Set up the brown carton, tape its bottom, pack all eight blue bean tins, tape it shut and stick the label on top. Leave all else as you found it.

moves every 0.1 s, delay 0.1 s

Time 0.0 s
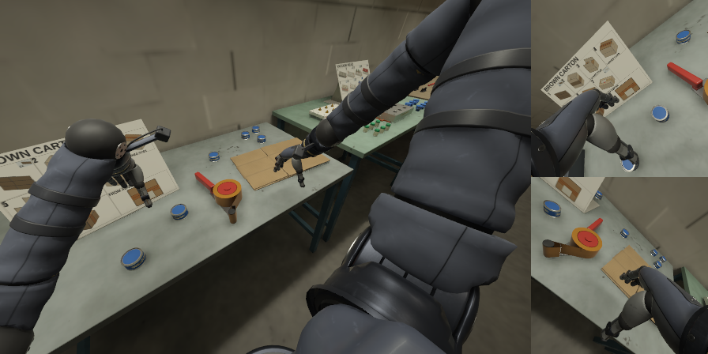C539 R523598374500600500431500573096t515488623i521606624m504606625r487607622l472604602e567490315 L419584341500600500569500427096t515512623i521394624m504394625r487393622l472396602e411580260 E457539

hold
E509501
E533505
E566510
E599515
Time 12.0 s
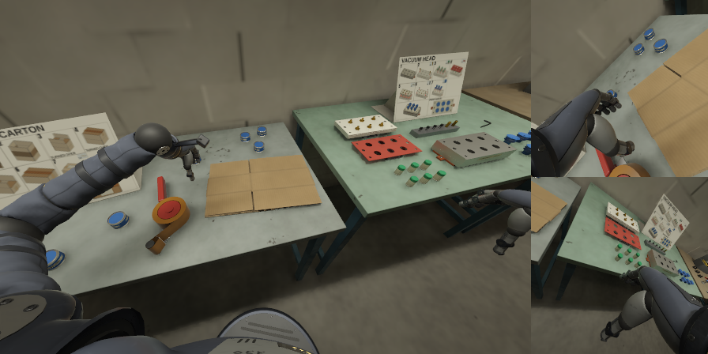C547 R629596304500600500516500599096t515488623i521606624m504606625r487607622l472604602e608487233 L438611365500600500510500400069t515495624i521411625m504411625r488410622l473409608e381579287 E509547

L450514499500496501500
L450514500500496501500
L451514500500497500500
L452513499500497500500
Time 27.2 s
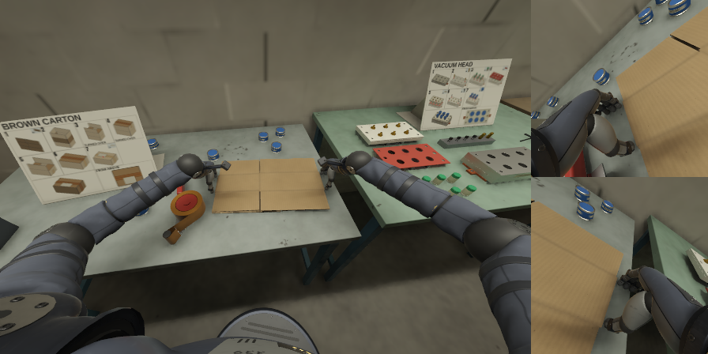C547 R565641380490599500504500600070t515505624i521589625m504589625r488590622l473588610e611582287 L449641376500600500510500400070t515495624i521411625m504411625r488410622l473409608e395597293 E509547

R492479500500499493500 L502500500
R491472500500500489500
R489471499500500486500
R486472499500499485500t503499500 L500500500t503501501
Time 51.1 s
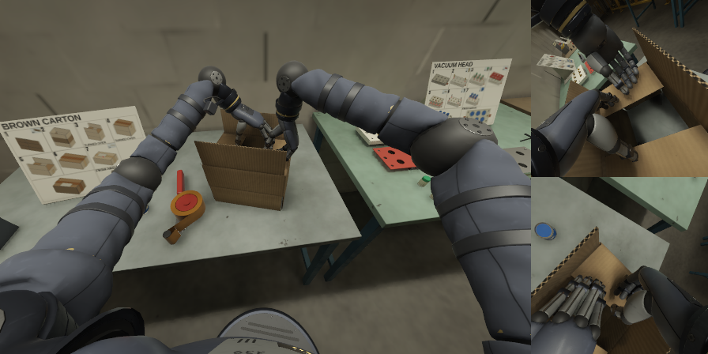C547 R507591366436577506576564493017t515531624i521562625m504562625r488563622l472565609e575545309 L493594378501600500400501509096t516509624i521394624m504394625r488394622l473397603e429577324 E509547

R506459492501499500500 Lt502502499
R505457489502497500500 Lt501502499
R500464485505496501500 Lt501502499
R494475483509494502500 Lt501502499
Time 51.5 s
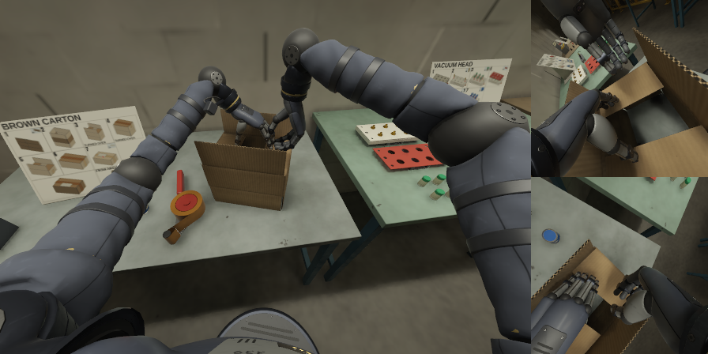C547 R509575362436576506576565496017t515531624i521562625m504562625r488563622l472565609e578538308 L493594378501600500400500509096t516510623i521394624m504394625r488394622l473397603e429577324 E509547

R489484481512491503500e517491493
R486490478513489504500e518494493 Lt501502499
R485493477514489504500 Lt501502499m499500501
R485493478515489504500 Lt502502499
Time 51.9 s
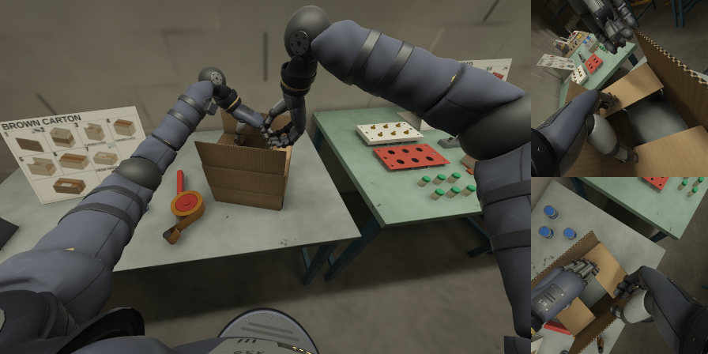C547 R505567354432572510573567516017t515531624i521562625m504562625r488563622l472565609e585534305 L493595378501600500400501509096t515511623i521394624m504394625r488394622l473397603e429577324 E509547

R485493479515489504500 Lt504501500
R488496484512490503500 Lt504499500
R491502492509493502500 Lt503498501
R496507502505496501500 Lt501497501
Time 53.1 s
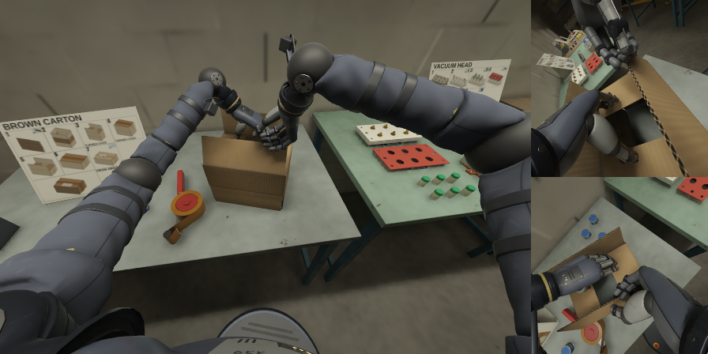C547 R500571358425564515563562546015t515531624i521562625m505559624r488558620l472565609e590540305 L492595378500600500400500509096t516510623i521394624m503393625r488394622l473397603e429577324 E509547

R502522514m498506503r499509502e499512502 L499492503m500501501
R502520510m498506503r499509502 L499478505t499485503i500513501m500511501r500508500l500507504
R502516506r499509502 L498460506t499481502i500516501m499514501r500512500l500510505
R502514504 L498449508i500514500m499512500r500512500l500510505
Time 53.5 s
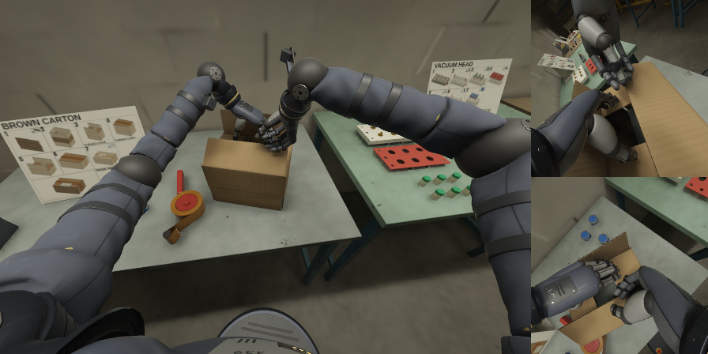C547 R501578364425564515563563546017t515531624i521562625m504563626r487562621l472565609e589543305 L492590378500600500400500509093t515505623i521397625m505396625r488395622l473398604e430574324 E509547

R502516504 L497447510i500512500m500512500r500512500l500511503
R502518504m499501500r500506501 L496455513500497499500t500495500i500513501m500512500r500512500l500511502
R501518504m500499499 L496467516500493496500t500495500i500513500m500512500r500512500l500512501
R501515503 L496480517501489494500t500494500i500512500m500512500r500512500l500511500
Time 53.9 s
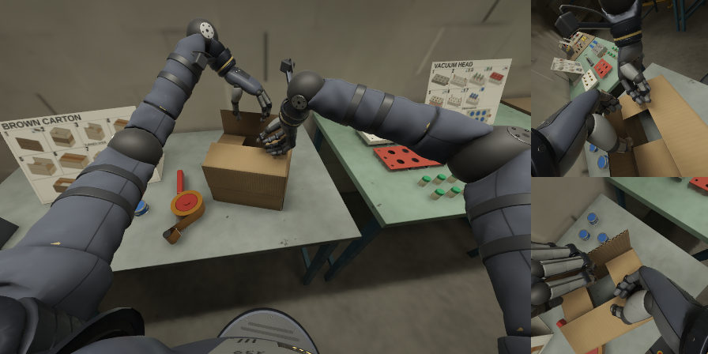C547 R501583367425564515563563547018t515531624i521562625m503566627r487564622l472565609e589547306 L491569383501600500400501507058t515489625i521417625m504413625r488412622l473414609e435559328 E509547

R501513502m500498499 L497489517501486493500t500492500i500513500m500512500r500512500l500511500
R501511501m501498499r499504501 L497494518501484492500t500491500i500512500m500512500r500512500l500510500
R501510501 L498496518501483491500t500490500i500512500m500512500r500512500l500511500
R501509501 L498497514501487493500t500489500i500506500m500512500r500512500l500510500
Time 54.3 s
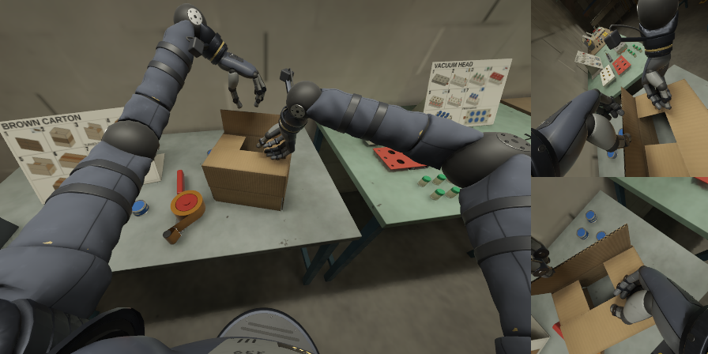C547 R502588368425564515563563547017t515531624i521562625m503564626r488564622l472565609e589549306 L490563390511599502401511488034t515480625i521433626m504429626r488427622l473428609e434557328 E509547

Rm500499500 Lt500489500i500504500m500506500r500505500l500505500
Rr498507502 L500501502500498499500t500495500m500505500r500505500l500503500
Rr498508503 Lt500497500m500501500
Lt501487495i500508497m500505498
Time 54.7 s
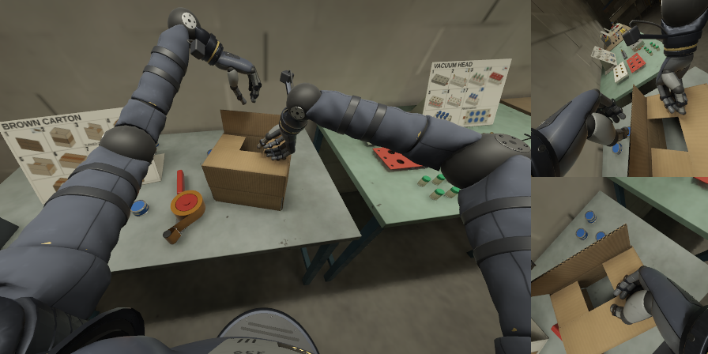C547 R502589368425565515563562547017t515531624i521562625m504562625r488561621l473565609e589550306 L489562394517598504405518476014t515468625i521440626m504439626r488437622l473437610e432559328 E509547

R499502499r498509503 L503501507t500498500i500501500m500501500
R499494499 L507502516i500499500
R499484498r498509502 L511503519
R500475496r498506501e500485499 L510503517m500499500
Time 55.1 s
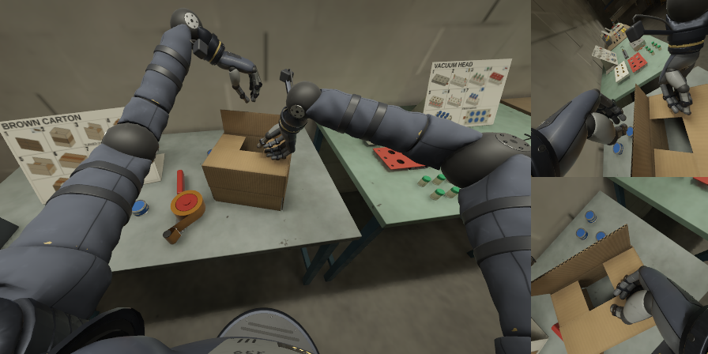C547 R502587368425565514563562546017t515531624i521562625m504562625r487564623l473565609e589549306 L491562397517598504405518476007t515464624i521442625m504442625r488440622l473438610e435557328 E509547

R500471492r499504500e501481498 L507508510
R499471490r499502500 L502517503
R496474484r500500499 L499525499
R494478476r501498499 L499526499
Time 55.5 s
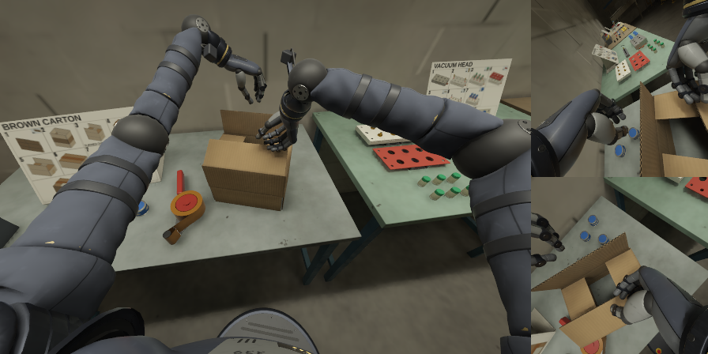C547 R501576365425564515563563546017t515531624i521562625m504562625r486568623l473565609e589543305 L494567402517598504405517476010t515466625i521441625m504441625r488440622l473438610e440555329 E509547

R493485467r501496499 L500520499
R492494460r501496499 L500509498
R490509462r501496499
R488526471e500506501
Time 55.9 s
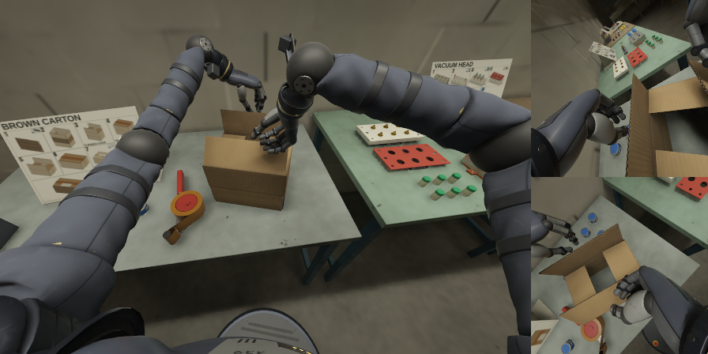C547 R499570351425564515563563546017t515531624i521562625m504562625r487565622l473565609e591539303 L493575401517598504405518476010t515466625i521441625m504441625r488440622l473438610e438562328 E509547

R487540479
R487546482 L500501501
R488546484
R489545486
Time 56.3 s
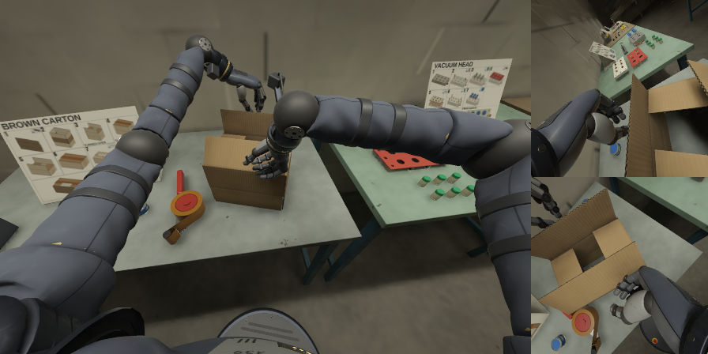C547 R493585341425564515563563546017t515531624i521562625m504562625r488563621l473565609e590544304 L493575401517598504405518476010t515466625i521441625m504441625r488440622l473438610e438562328 E509547

R492538494e495517503
R497528505e497512502 Le498497501
R501518512 L499500496
R502510510 L498500489
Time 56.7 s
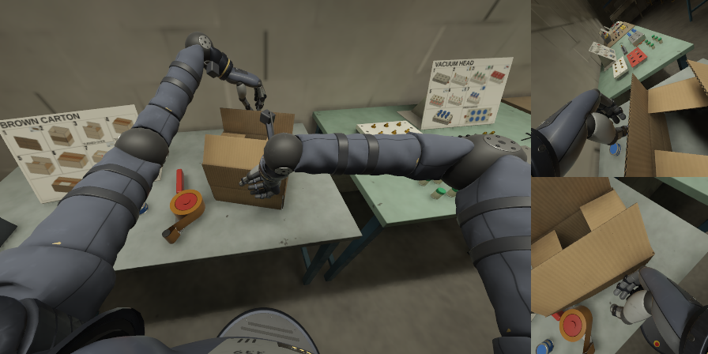C547 R490600339425564515563563546017t515531624i521562625m504562625r488563621l473565609e588552306 L494574401517598504405517476010t515466625i521441625m504441625r488440622l473438610e438561328 E509547

R502505505 L496504482
R501500503 L495504478
L495508476t502500500
L496513476t504500500
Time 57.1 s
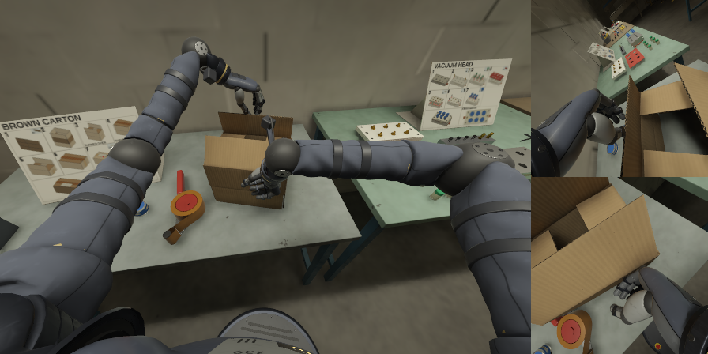C547 R490604341425564515563563546016t515531624i521561625m504562625r488563621l473565609e588554306 L492575394517598505405518476010t512465624i521441625m504441625r488440622l473438610e431568326 E509547

Ri501502500 L497517478t506501500
R500500502 L498521480t508502500
L498524483t509503501
Ri501503501 L499527488t510504502
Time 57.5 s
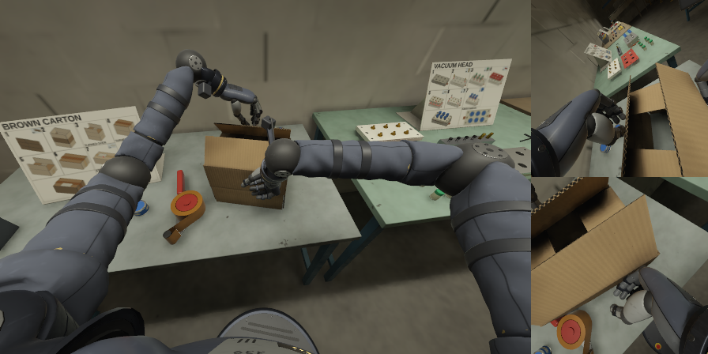C547 R490604341425564515563563546016t514531624i521561625m504562625r488563621l473565609e588554306 L490580385517598505405518476007t510463623i521441625m504441625r488440622l473438610e423576322 E509547

L500526492t510504502
L500524495t509504502
Ri500502500 L500512499t508504501
L501492503t505505501
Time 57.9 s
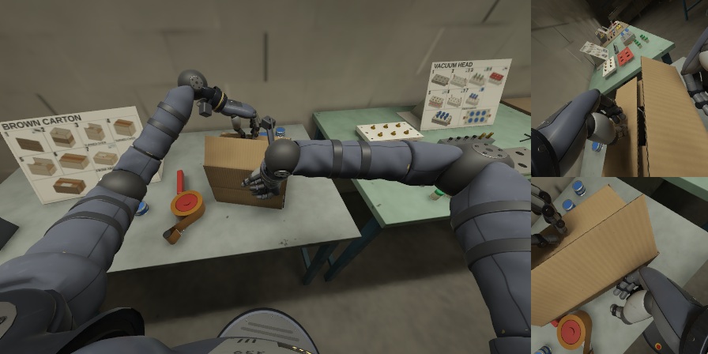C547 R490604341425564515563563546017t514531624i521562626m504562625r488563621l473565609e588554306 L490590381517598505405518476008t516464624i521441625m504441625r488440622l473438610e419583318 E509547

L502478508
L503474513t501505501
R501498500 L502475517t499504501
R503494498 L501475518t498503501
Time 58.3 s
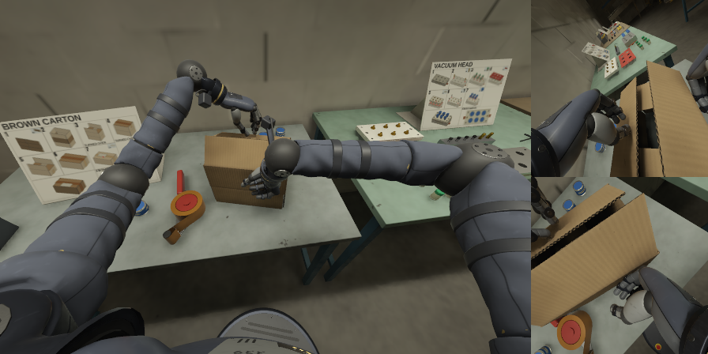C547 R490604342425564515563563546017t514531624i521563625m504562625r488563621l473565609e588554306 L490583384517598504405518476011t520467624i521441625m504441625r488440622l473438610e422578321 E509547

R507483492 L494471515t497501501
R513468484i500499500 L486464509t496498500
R519460481501499499500i500498500 L477461503t497497499
R524462482501498499500e522476487 L472465498501499500500t498497499
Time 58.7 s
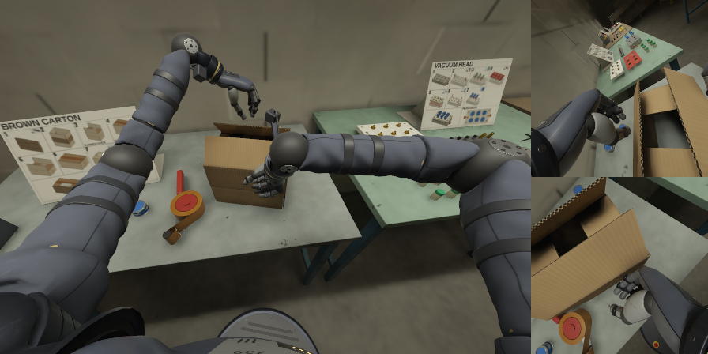C547 R495594337425564515563563546017t514531624i521564626m504562625r488563621l473565609e594548303 L486568390517598504405518476012t517468625i521441625m504441625r488440622l473438610e426565325 E509547

R528470486502497498500 L466474494501497500500
R532478490504496497500 L461483490500496500500e471494491
R536485493505495496500 L456490485499495500500e466502486
R539489495505494496500 L453494481500494500500e463506483
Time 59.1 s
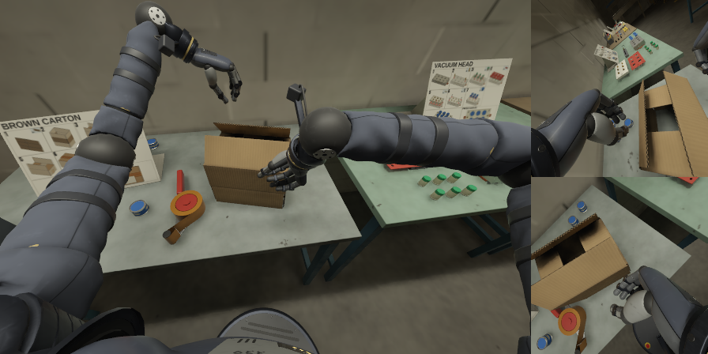C547 R505583332426566515563559551017t514531624i521562625m504562625r488563621l473565609e603542298 L473558388517598505406518472010t515466625i521441625m504441625r488440622l473438610e419562323 E509547

R541491497506493496500 L451497480500494500500
R542492497506493495500 L451497480500494500500
R537493497506494496500 L457497482499494500500
R528495498504496497500 L467498486499496501500
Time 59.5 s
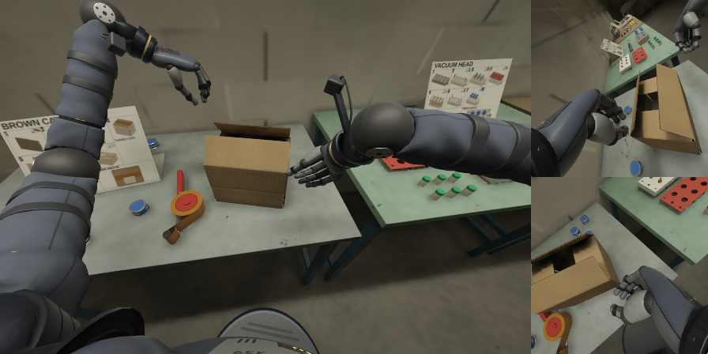C547 R523579330429569513561550562017t514531624i521562625m504562625r488563621l473565609e618542286 L453556380517598507409518464010t515466625i521441625m504441625r488440622l473438610e403565315 E509547

R517497499502497498500 L479499492499498501500
R507499500 L491499497500499500500
hold
hold
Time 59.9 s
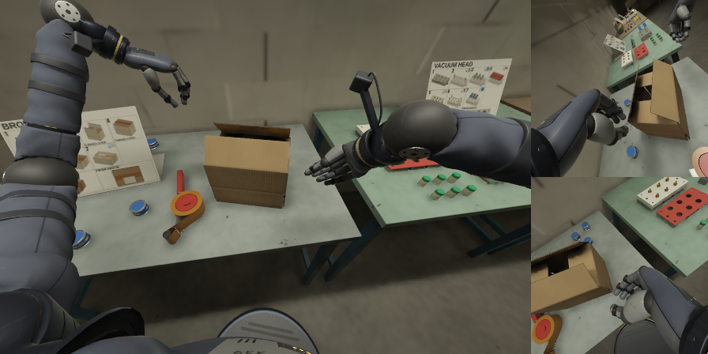C547 R531577330431571513559546567017t514531624i521562625m504562625r488563621l473565609e624543278 L442556376516598507410518460010t515466625i521441625m504441625r488440622l473438610e396565310 E509547

R500500500
Rt500498500i500504500m500501500
Rt500483503i500522501m500512502r500505501l500501500
Rt500459498i500540496m500534499r499518502l498512500
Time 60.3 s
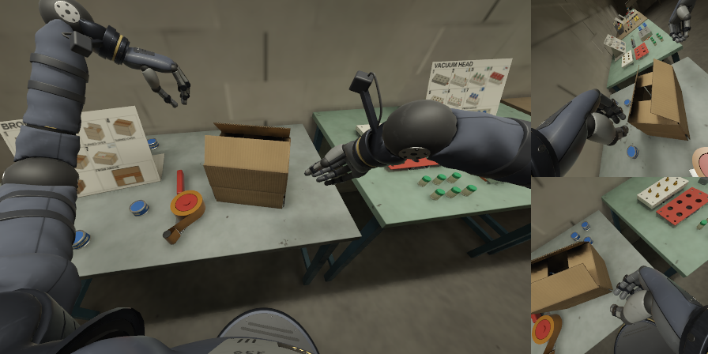C547 R531577330431571513559546566019t514530625i521564626m504563625r488563621l473565609e624543278 L443556376516598507410518460010t515466625i521441625m504441625r488440622l473438610e396565310 E509547

Rt500444487i500553487m500554490r499546495l495532496
Rt501452481i500543483m500553482r500554487l497544487
Rt498470483r501546483l497544477
Rt500488491i500513491m500516490l500525483
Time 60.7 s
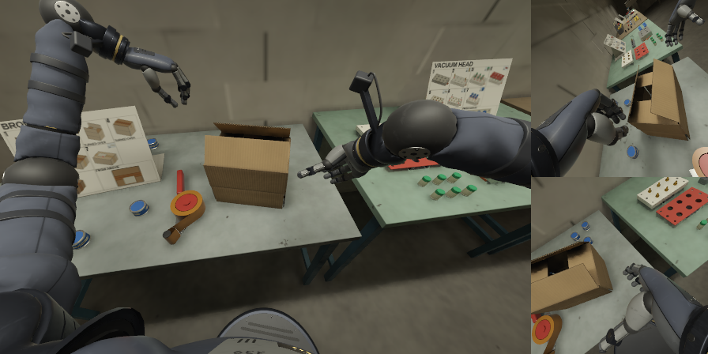C547 R531577330431571513559546566096t515471613i521621613m504621614r487613615l468604602e624543278 L443556376516598507410518460010t515466625i521441625m504441625r488440622l473438610e397565310 E509547

Rt500496496r500511492l502511490
Rl502506493
Lt504498500i500495501m500499500
Lt527487496i502474502m500485504r499495501l499500500
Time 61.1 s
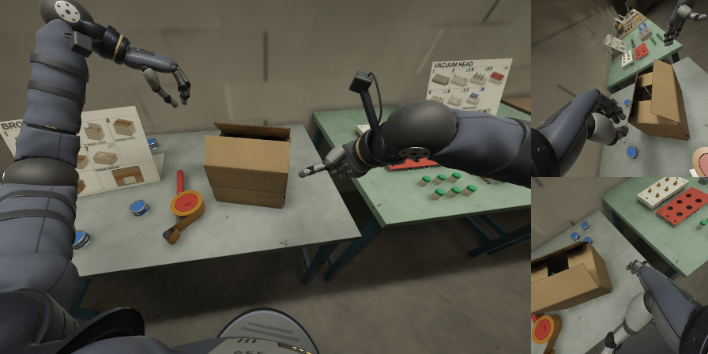C547 R531577330431571513559546566096t515464607i521630607m504630608r487630604l470623586e624543278 L443556376516598507410518460010t515466625i521441625m504441625r488440622l473438610e397565310 E509547

Lt545470484i504442492m499452504r498479504l496492501
Lt544455468i505433480m500425489r496441495l491473498
L500500500t520448458i504447473m501432479r496429480l486451484
Lt496457464i502471479m501457476r497443474l491451476
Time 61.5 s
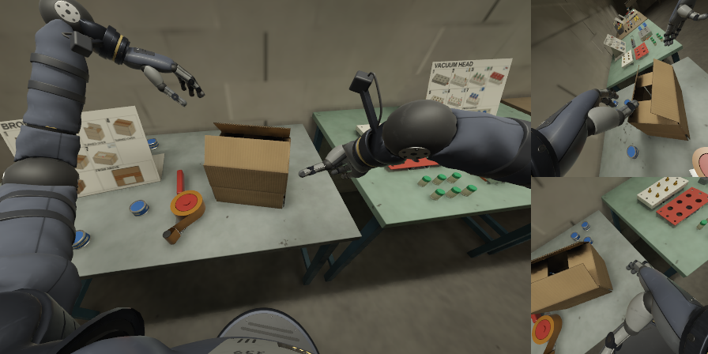C547 R531577330431571513559546566096t515464607i521630607m504630608r487631604l469625583e624543278 L443556376516598507410518460038t566431603i525377615m503379625r484399624l466420610e397565310 E509547

Li501487488l496471482
Lt495491492i500498498m500494495r500491492
Lt498499500i498517511m500508506r501502501l501500500
Lt502503502i497541514m500533514r502520512l502509506
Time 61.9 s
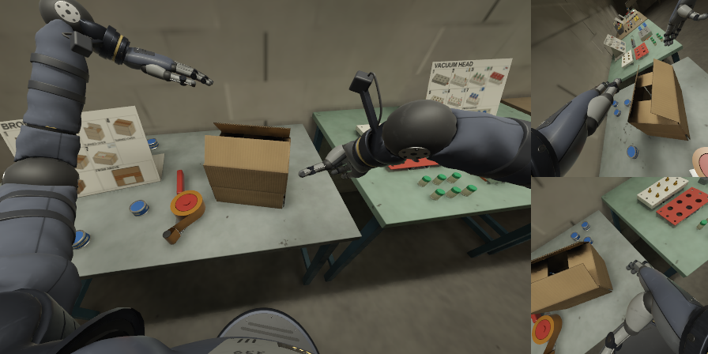C547 R531577330431571513559546566096t515464607i521630607m504630608r487631604l469625583e624543278 L443556376516598507410518460027t559398575i527360600m504351606r482358600l460381589e397565310 E509547

Lt500503503i497550505m501554509r503545513l505527510
Lt507506504i498541495m501549498r503552503l507540504
Lt506505503i499520494m500529493r502541493l506537495
Li500508496m500510496r501520492l503522493
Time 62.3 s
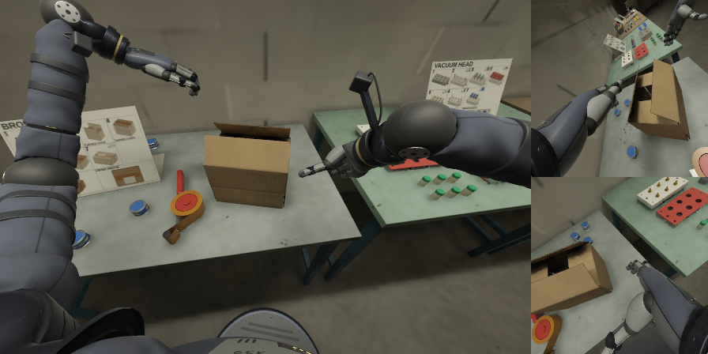C547 R531577330431571513559546566096t515464607i521630607m504630608r487631604l469625583e624543278 L443556376516598507410518460000t563402579i523415608m505408616r486409612l466416598e397565310 E509547

Lt501501500m500505497l501509496
Ll501503498
B500500504
B499500515
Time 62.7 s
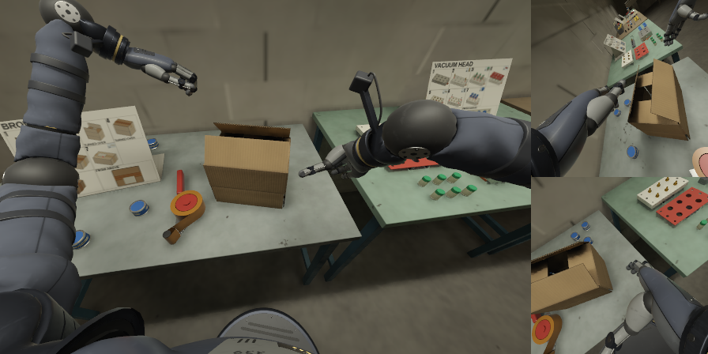C547 R531577330431571513559546566096t515464607i521630607m504630608r487631604l469625583e624543278 L443556376516598507410518460000t565404579i523419605m505416611r487421606l469431591e397565310 E509547

B499500530
L497500499 B498500545
R497500500 B498500557
B498500566
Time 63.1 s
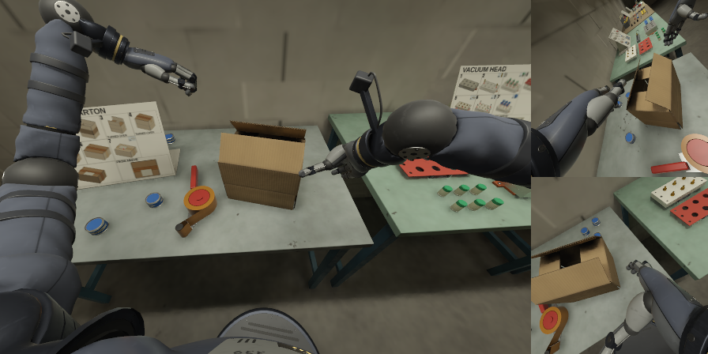C547 R531577330430571513559546566096t515464607i521630607m504630608r487631604l469625583e625543276 L442556376516598507410517460000t565404579i523419605m505416611r487421606l469431591e398565312 E509547

L499500499 B497500571
B497500572
R500499499501500500500 B497500568
B498500561
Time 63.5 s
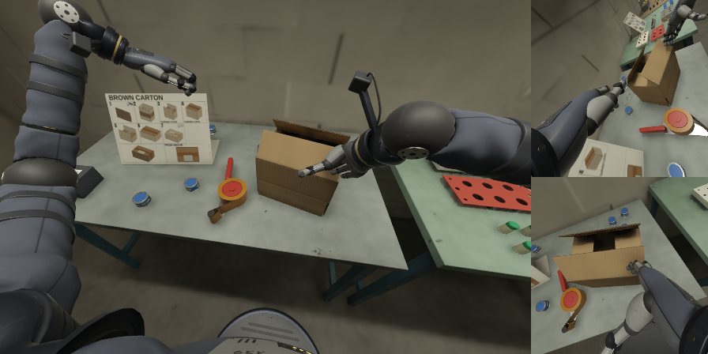C547 R531577330431571513559546566096t515464607i521630607m504630608r487631604l469625583e625543276 L442556376516598507410518460000t565404579i523419605m505416611r487421606l469431591e399565313 E509547

B498500550
B498500537
R502500500 L502500500 B499500522
L503499500
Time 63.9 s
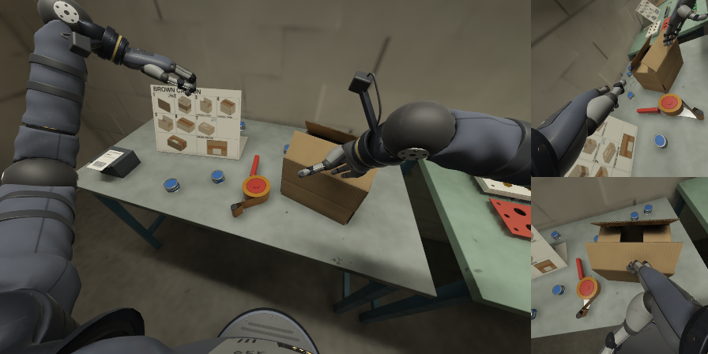C547 R531577330431571513559545567096t515464607i521630607m504630608r487631604l469625583e625543278 L442556376516598507410518460000t565404579i523419605m505416611r487421606l469431591e397565311 E509547

R502500500
hold
hold
hold
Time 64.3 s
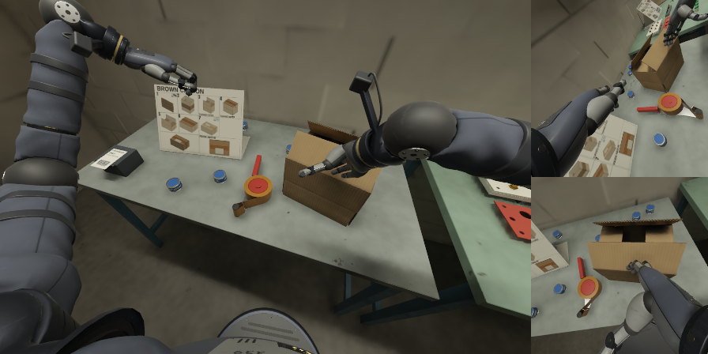C547 R531577330431571513559545567096t515464607i521630607m504630608r487631604l469625583e624543278 L443556376516598507410518460000t565404579i523419605m505416611r487421606l469431591e396565310 E509547

R500500499
hold
hold
hold
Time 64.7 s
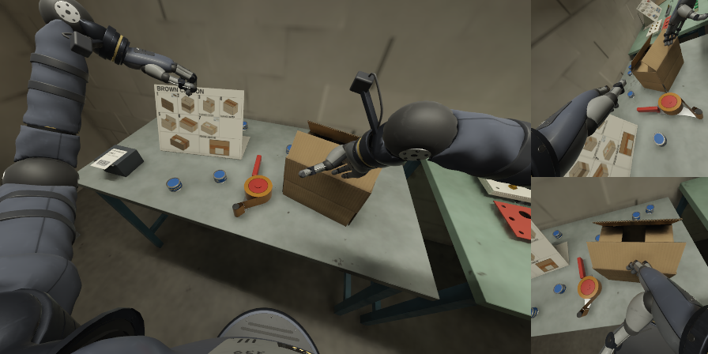C547 R531577330431571513559545567096t515464607i521630607m504630608r487631604l469625583e624543278 L443556376516598507410518460000t565404579i523419605m505416611r487421606l469431591e396565310 E509547

L500500500
R497499502500500499500t500505505i500495505m500495505r500495505l501496505
R492497508500499495500
R484494515499497490500i500495504m500495504
R475491522498496486500t500503501m500498500r500498502 L499500500
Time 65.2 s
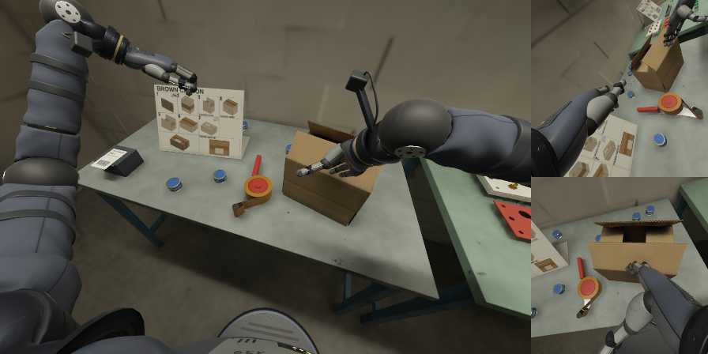C547 R530577331433573513560544567096t515467610i521626610m504627612r487627608l470622587e622542281 L443556376516598507410518460000t565404579i523419605m505416611r487421606l469431591e396565310 E509547

R469489527498495483500t500499499i500499501m500499501
R467488529499495482500t500501500i500499500
R468488528499495482500t500505503i500495502m500497501
R469489528499495482500t500501501i500499500m500499500e442475522
